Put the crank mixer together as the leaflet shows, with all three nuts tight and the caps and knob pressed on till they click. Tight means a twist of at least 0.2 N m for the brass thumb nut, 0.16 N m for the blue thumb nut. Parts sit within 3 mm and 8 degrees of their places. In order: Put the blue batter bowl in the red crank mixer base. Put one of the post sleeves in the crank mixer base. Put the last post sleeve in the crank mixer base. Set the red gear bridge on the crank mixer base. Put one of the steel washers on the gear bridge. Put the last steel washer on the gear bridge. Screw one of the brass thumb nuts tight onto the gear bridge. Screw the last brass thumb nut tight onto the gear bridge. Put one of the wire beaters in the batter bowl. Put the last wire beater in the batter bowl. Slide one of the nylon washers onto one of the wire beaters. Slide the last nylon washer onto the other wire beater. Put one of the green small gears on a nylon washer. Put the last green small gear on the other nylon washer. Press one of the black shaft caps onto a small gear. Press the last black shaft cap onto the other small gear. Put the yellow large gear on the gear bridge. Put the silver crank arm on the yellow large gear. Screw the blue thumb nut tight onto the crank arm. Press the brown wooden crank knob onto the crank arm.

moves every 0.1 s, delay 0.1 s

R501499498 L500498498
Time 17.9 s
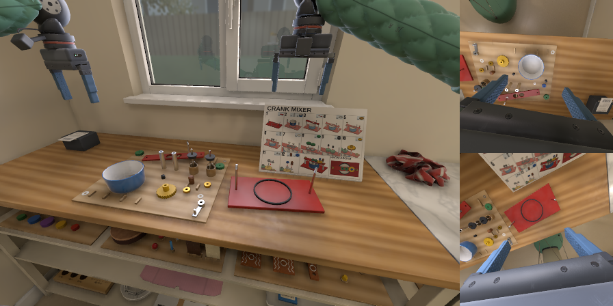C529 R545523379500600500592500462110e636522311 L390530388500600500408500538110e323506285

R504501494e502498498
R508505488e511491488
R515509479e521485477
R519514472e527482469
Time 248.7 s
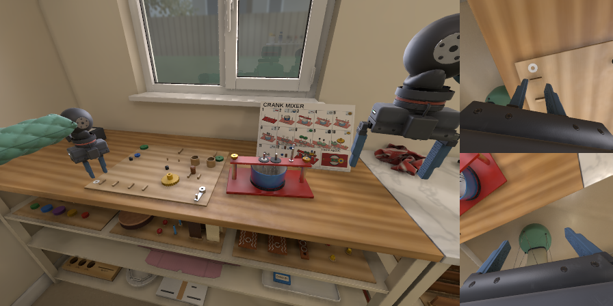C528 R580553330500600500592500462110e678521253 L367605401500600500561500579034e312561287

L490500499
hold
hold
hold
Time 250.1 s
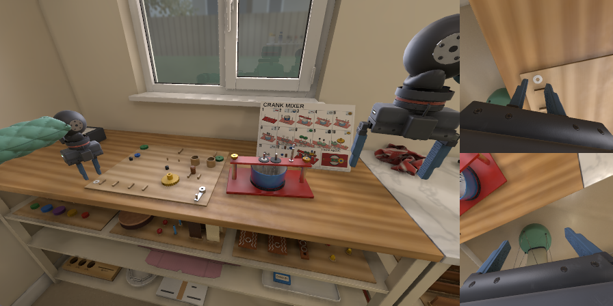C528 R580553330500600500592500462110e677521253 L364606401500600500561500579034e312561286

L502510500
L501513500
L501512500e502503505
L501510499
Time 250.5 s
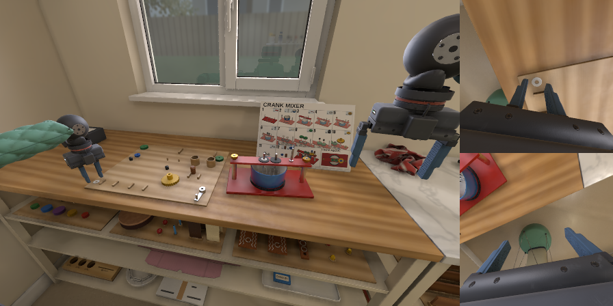C528 R580553330500600500592500462110e677521253 L364611401500600500561500579034e312561286

L501506499
L500502499
hold
hold
L500499499500499500484
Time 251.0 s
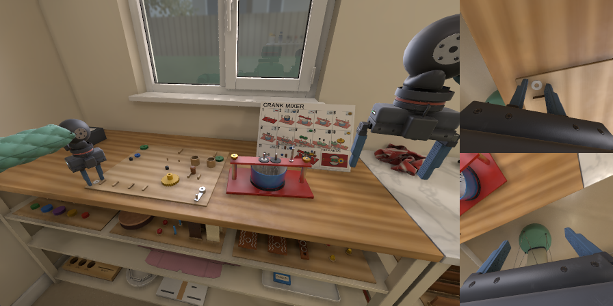C528 R580553330500600500592500462110e677521253 L364614401500600500561500579034e312562286

hold
L501499499500500500500
hold
L501497499
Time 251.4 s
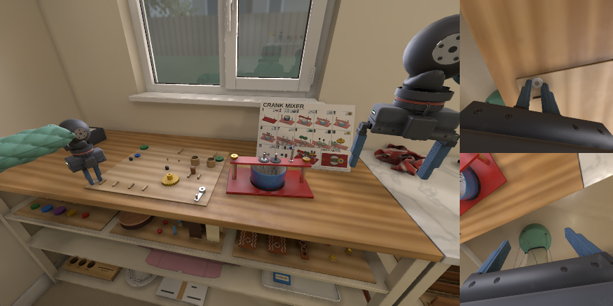C528 R580553330500600500592500462110e677521253 L364614401500600500560500580020e312562286

L501492499
L501486499
L500483499
L500484498
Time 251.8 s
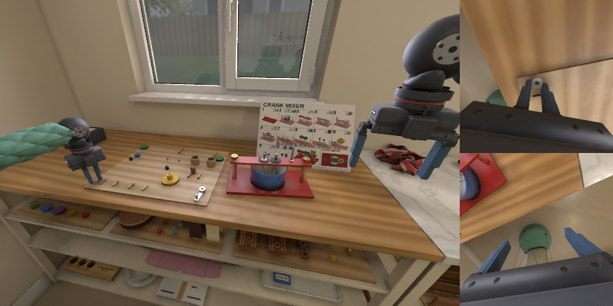C528 R580553330500600500592500462110e677521253 L364610401500600500560500580020e312561286

hold
L501495499
hold
hold
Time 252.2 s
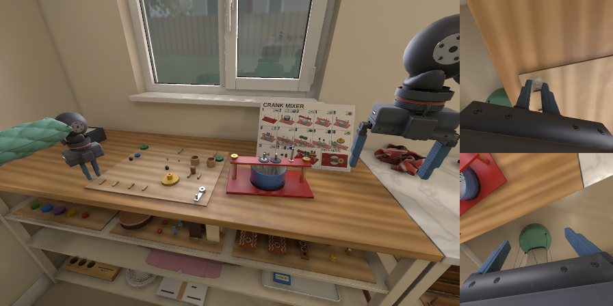C528 R580553330500600500592500462110e677521253 L364607401500600500561500580020e312561287

L510497499
L522496499
L535494499
L544492498
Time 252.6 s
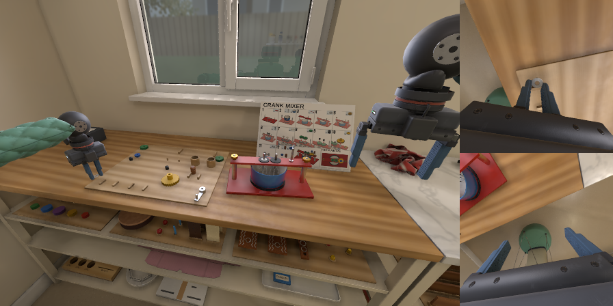C528 R580553330500600500592500462110e678521253 L370607401500600500560500580020e313561290

L551489498
L556488498
L559487499
L558487499
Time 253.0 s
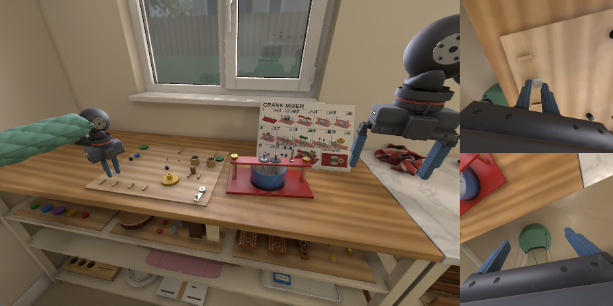C528 R580553330500600500592500462110e677521253 L391603401500600500560500580020e316559302

L559486499
L557486498
L558485498
Re499501504 L558486499e524493545
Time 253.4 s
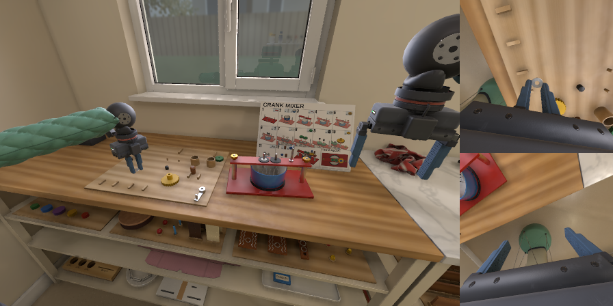C528 R580553330500600500592500462110e677521253 L415598400500600500560500580020e323558318

L559486499e527491546
L559485499e530490547
L558486498e532491546
L558485498e535491546
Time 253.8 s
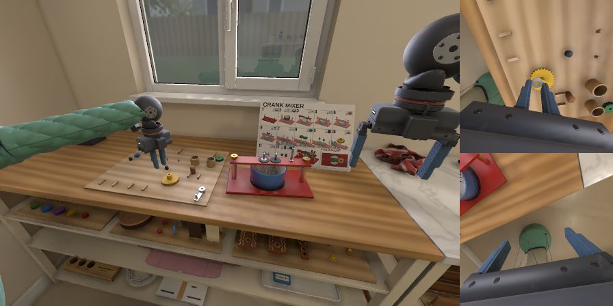C529 R579553330500600500592500462110e677520253 L438593400500600500560500580020e334554335

L558485498e537491545
L559486499e539490544
L559486499e544489544
L558486498e546489542
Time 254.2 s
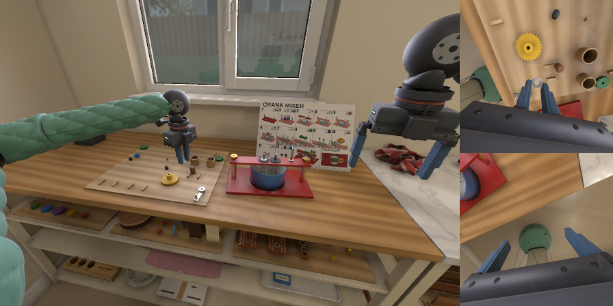C529 R579553329500600500592500462110e677520253 L462588400500600500560500580020e350549352

L559486498e547490540
L558486498e548489537
L558486498
L558486498
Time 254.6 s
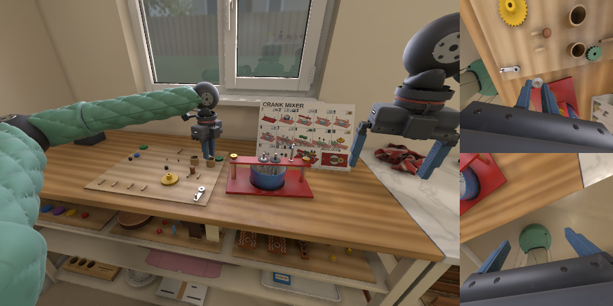C529 R579553329500600500592500462110e676520253 L486583399500600500560500580020e368544366

L558488499
L557488499e555491528
L559488498e557489526
L558488498e557491523
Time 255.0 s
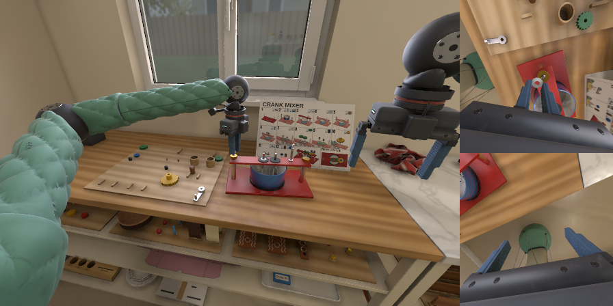C529 R579553329500600500592500462110e676520253 L510578399500600500560500580020e390540377

L557490498e556493520
L556491499e555493517
L549493499
L542495499
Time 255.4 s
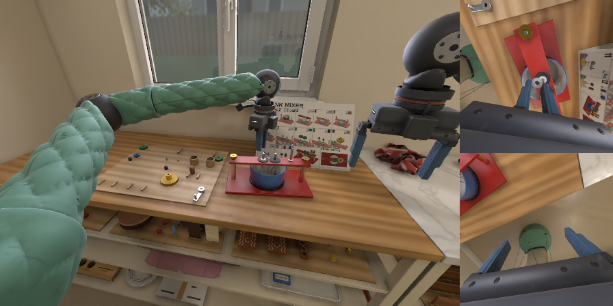C529 R579553329500600500592500462110e676520253 L533575398500600500560501580020e411536384

L530499499
L520500499
L510500499
hold
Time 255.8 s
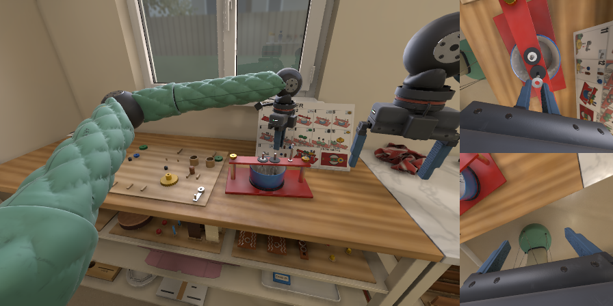C529 R579553329500600500592500462110e676520253 L544575398500600500560500580020e420536385

hold
hold
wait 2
L497500500
hold
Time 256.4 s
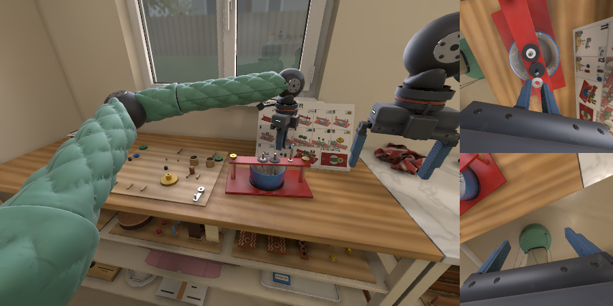C529 R579553329500600500592500462110e676520253 L545575398500600500561500580020e420536385

hold
hold
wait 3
L497505500
L495511501
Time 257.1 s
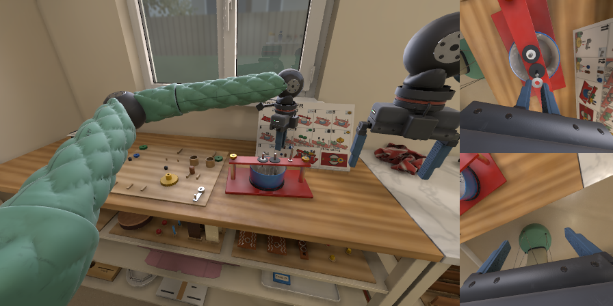C529 R579553329500600500592500462110e676520253 L544575398500600500561500580020e419536386

L495513501
L497510500e501505501
L498505499
hold
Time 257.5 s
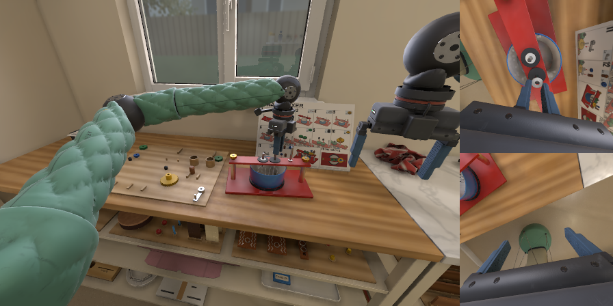C529 R579553329500600500592500462110e676520253 L543581399500600500561500580020e418538385

L499499499
hold
hold
L500500499
L500502499
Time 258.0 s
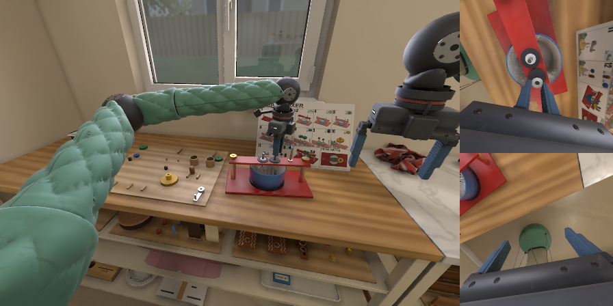C529 R579553329500600500592500462110e676520253 L543581399500600500560500580020e418538386

L500503499
L499504499
L499508499
L499512499
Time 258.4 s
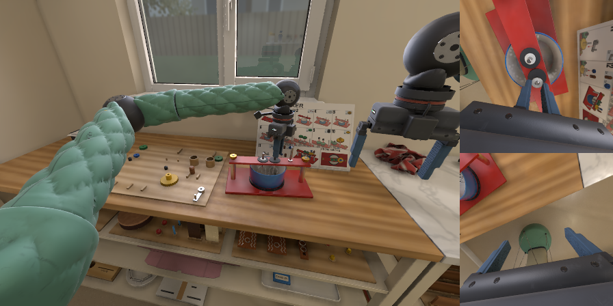C529 R579553329500600500592500462110e676520253 L543583399500600500560500580020e418539386

L499512499
L499509499
hold
L499500499
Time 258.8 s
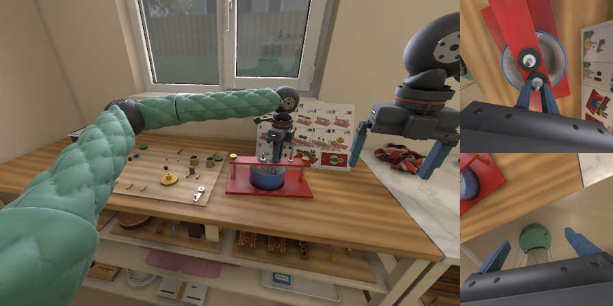C529 R579553329500600500592500462110e676520253 L543588399500600500560500580020e418542386

hold
hold
L499499500500500500510
hold
hold
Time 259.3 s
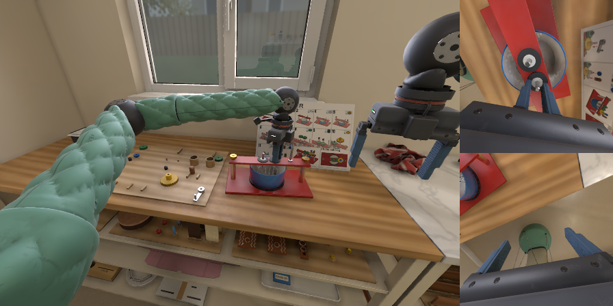C529 R579553329500600500592500462110e676520253 L543588399500600500560500580030e418542386

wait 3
L498489499500500500525
L495479501
L487471505
L476470510e484490495
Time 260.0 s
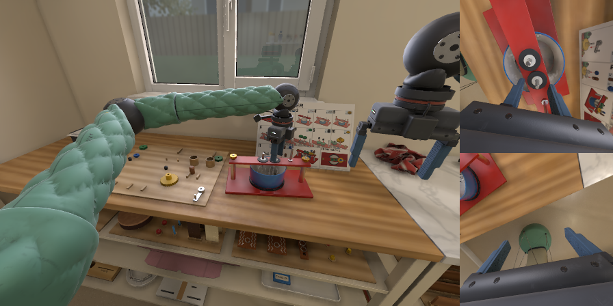C529 R579553329500600500592500462110e676520253 L542583399500600500561500580055e416539385

L463473516e475493493
L454479520e467498491
L448488523e463504490
L446493524e463507489
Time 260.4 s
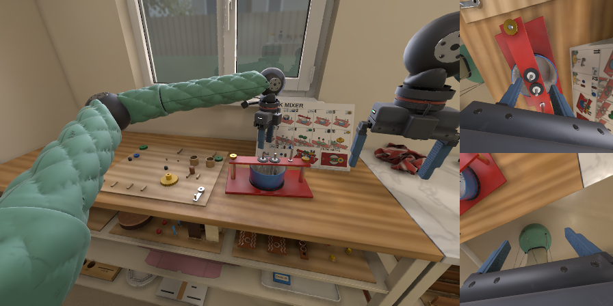C529 R579553329500600500592500462110e676520253 L527573406500600500560500580055e402537381

L446497524e463509488
L449500523e467509488
L448502523e468507487
L448504523e468509486
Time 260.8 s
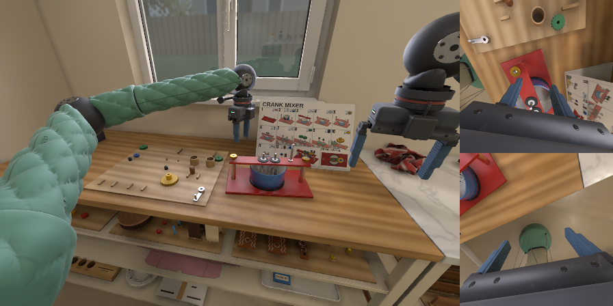C529 R579553329500600500592500462110e676520253 L505573417500600500561500580055e386539375

L447505523e470510486
L447506523e472511486
L449507523e474510486
L450508523e477510487
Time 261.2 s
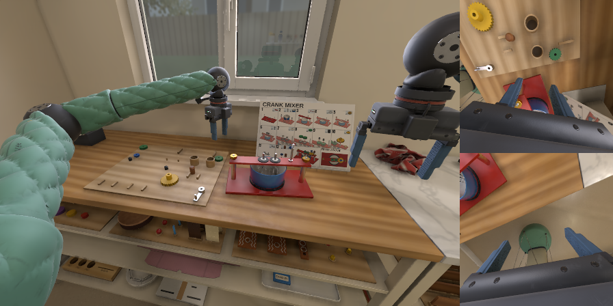C529 R579553329500600500592500462110e676520253 L484576427500600500561500580055e372543368

L448509523e477510486
L450510522e481510488
L449511523e482511488
L450510522e485507489
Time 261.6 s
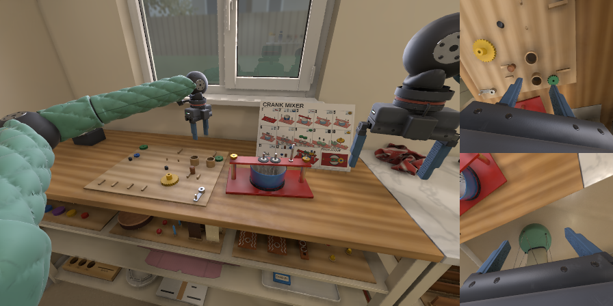C529 R579553329500600500592500462110e677520253 L463580437500600499561500580055e362547362

L449511522
L450511522
L450511523
L450512523e492506494
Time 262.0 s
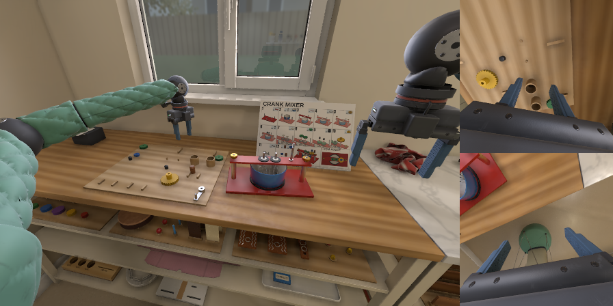C529 R579552329500600500592500462110e677520253 L442585447500600499561500580055e354549356

L451513522e493504494
L450513522e495505496
L450513521e497508498
L451513522e499505499
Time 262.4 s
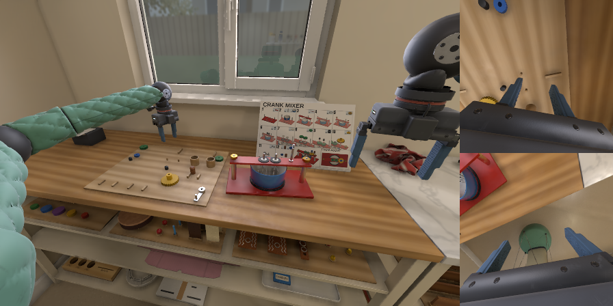C529 R579553329500600500592500462110e677520253 L421592458500600499561500580055e350552353

L451515522
L451514522
L452514521
L453514521
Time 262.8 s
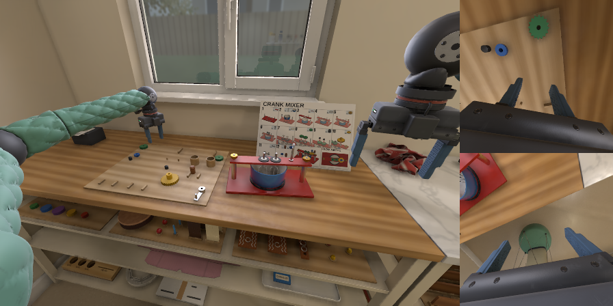C529 R579553329500600500592500462110e677520252 L401598467500600499561500580055e349554352

L459513518e508502507
L466512515
L476507511
L484505507
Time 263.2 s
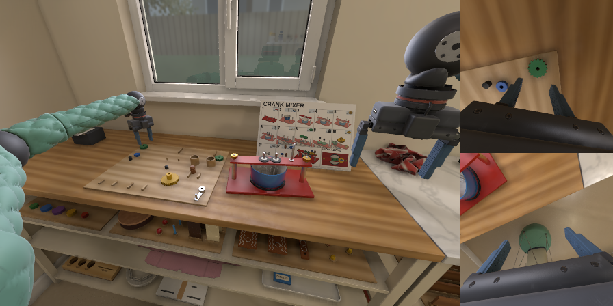C529 R579553329500600500592500462110e677520252 L384604475500600499560500580055e351554353

L492501503
hold
hold
hold
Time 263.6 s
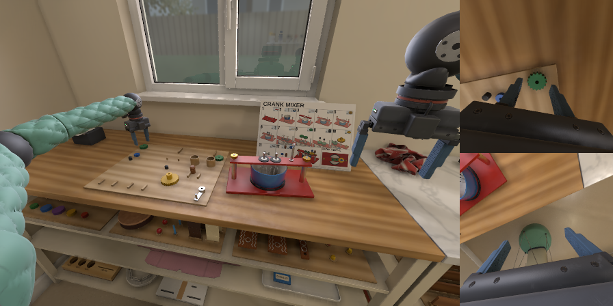C529 R579553329500600500592500462110e677520252 L381606477500600500561500580055e351555353

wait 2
L502497498
hold
L502497498
hold
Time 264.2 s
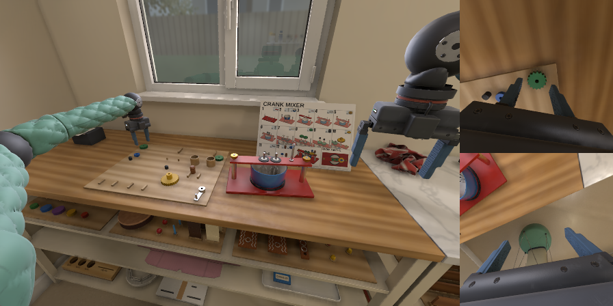C529 R579553329500600500592500462110e677520252 L382605476500600500561500580055e351555353

hold
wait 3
L500506499
L500515500
L500517500
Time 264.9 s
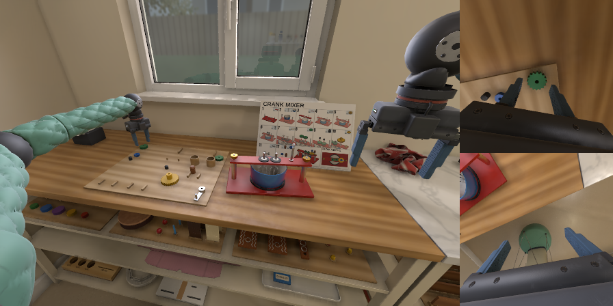C529 R579553329500600500592500462110e677520252 L382609477500600500560500580055e351556353

L501511500
L501505499
hold
hold
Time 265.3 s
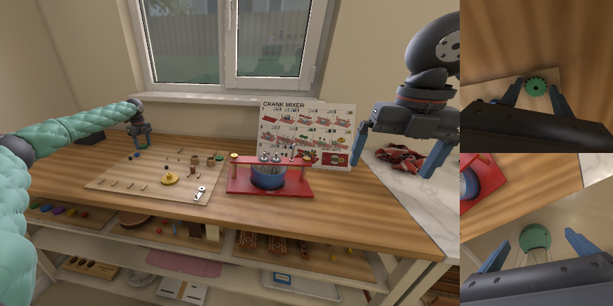C529 R579553329500600500592500462110e677520252 L382612477500600500560500580055e351557353

L500497498
hold
hold
L501498499500500499484
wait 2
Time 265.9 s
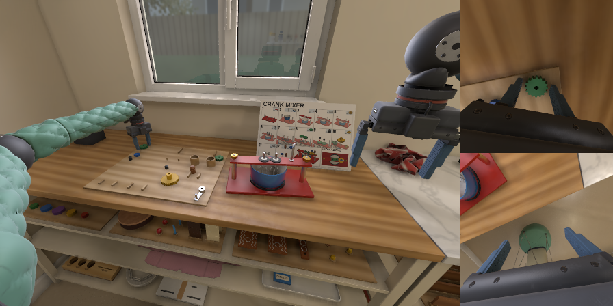C529 R579553329500600500592500462110e677520252 L382612477501600500560500580043e351557353

hold
L500494499
L500488499500500501495
L500483498
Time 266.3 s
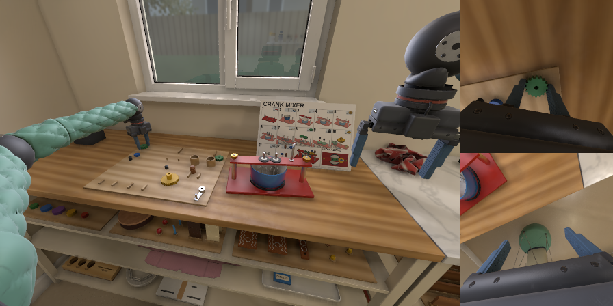C529 R579553329500600500592500462110e677520252 L382611477500600500560500580042e351556353

L501483498
L501486499
L501492499
hold
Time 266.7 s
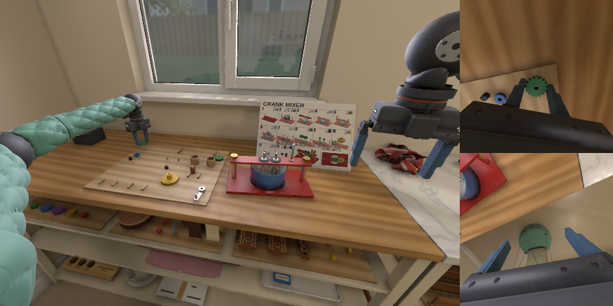C529 R579553329500600500592500462110e677520252 L382606477500600500560500580042e351555354

hold
hold
L509497494
L519495489e503498503
L529493484e501496500
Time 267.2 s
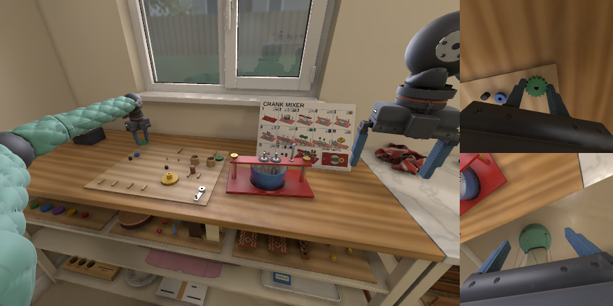C529 R579553329500600500592500462110e677520252 L384606476500600500560500580042e351555353

L536491481
L543490478500499499500
L548488476
L550487474
